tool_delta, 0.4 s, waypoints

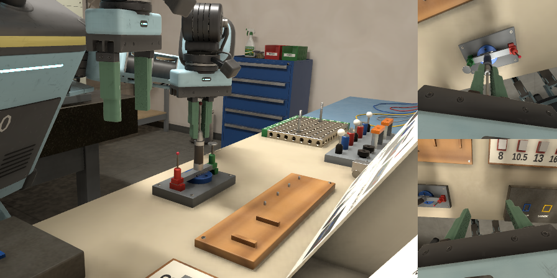R -104 98 513, 0 100 0, -31 0 -95, 70. L -12 189 751, 0 100 1, -90 0 -43, 13. Camera 310, 1 26 96, 100 -4 0

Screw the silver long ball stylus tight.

R500500500 L500500499500500500515
